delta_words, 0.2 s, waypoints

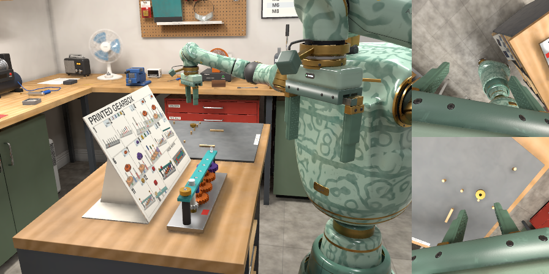R -70 361 1611, 0 100 0, -53 0 85, 50. L 171 195 554, 0 100 0, -47 0 88, 110. Base. Camera 490, -1 31 95, 100 3 0

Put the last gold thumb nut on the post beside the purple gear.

R down 70 L right 0 B500500500
